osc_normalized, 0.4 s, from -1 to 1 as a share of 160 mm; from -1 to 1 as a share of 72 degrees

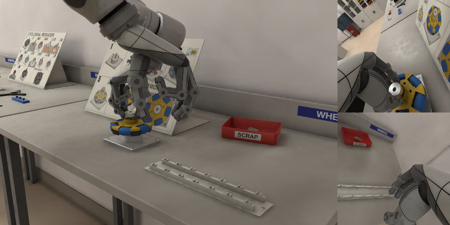R 449 -162 968, 0 0 -100, 98 -20 0, 38, tips 14 23 134, 25 78 136, 7 78 135, -11 44 71. L 491 149 884, 0 -1 -100, 68 -73 0, 22, tips 15 -31 134, 26 -69 135, 6 -69 135, -11 -46 60. Camera 243 -661 1114, 39 88 -26, 91 -40 0

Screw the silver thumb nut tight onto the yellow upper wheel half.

[0.000, 0.000, 0.000, 0.000, 0.000, 0.000, 0.26, 0.000, 0.000, 0.000, 0.000, 0.000, 0.000, 0.000, 0.000, 0.000, 0.000, 0.000, 0.000, 0.000, 0.000, 0.000, 0.002, -0.002, 0.032, 0.53, -0.019, 0.212, 0.081, 0.017, -0.106, 0.033, 0.000, -0.099, 0.043, 0.000, 0.000, 0.000]
